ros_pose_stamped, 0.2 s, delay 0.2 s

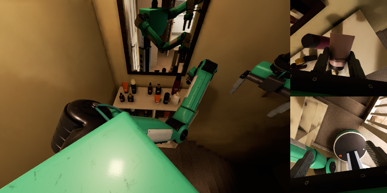R 543 -6 408, 5 1 -100, -16 -99 -2, 110. L 754 295 218, 36 42 -84, 9 -91 -41, 37. Camera 111 60 673, 46 53 -72, 75 -66 0
right_pose: {position: {x: 0.5430, y: -0.0060, z: 0.4079}, orientation: {x: -0.997, y: 0.078, z: -0.024, w: 0.007}}
right_gripper: {position: 0.1100}
left_pose: {position: {x: 0.7545, y: 0.2950, z: 0.2181}, orientation: {x: -0.958, y: -0.005, z: -0.187, w: 0.217}}
left_gripper: {position: 0.0374}

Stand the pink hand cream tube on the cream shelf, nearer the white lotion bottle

right_pose: {position: {x: 0.5428, y: -0.0059, z: 0.4078}, orientation: {x: -0.997, y: 0.079, z: -0.024, w: 0.006}}
left_pose: {position: {x: 0.7791, y: 0.2531, z: 0.1811}, orientation: {x: -0.924, y: -0.092, z: -0.289, w: 0.232}}
left_gripper: {position: 0.0277}
